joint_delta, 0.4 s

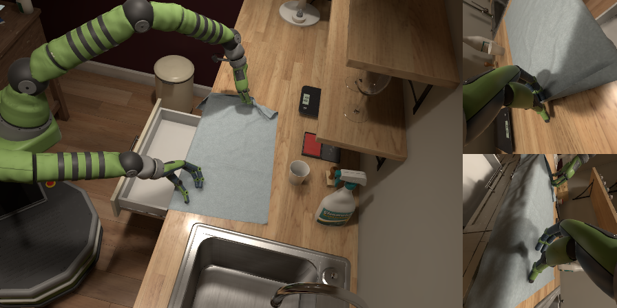R joints -38 97 46 41 -67 19 -52, 561 549 927, 60 33 -73, -42 90 6, 52, tips 15 7 146, 23 74 144, 6 75 144. L joints 69 38 -17 66 48 51 -144, 270 973 937, -3 50 -87, -88 40 26, 30, tips 15 -19 147, 23 -63 144, 6 -64 143. Torso joints 524. Camera 1200 160 2098, -48 40 -79, 54 84 10

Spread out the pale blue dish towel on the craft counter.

R498502501497500503497501t500500500i501502501m500499500 L501537507433511482517499t500501500i500500500m500500500
